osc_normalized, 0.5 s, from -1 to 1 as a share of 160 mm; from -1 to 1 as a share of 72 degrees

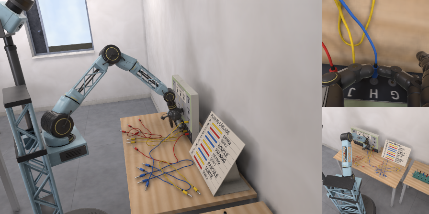R 840 -36 42, 22 -6 -97, 27 96 0, 5, tips 0 -15 159, 30 95 176, 0 13 162, -30 95 177. Base. Camera -82 -1439 888, 45 81 -37, 86 -51 -7

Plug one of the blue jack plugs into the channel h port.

[-0.010, 0.005, -0.003, -0.002, -0.001, 0.003, 1.00, 0.000, -0.024, 0.012, 0.000, 0.046, -0.027, 0.000, 0.038, 0.022, 0.000, 0.051, -0.027, 0.000, 0.000, 0.000]
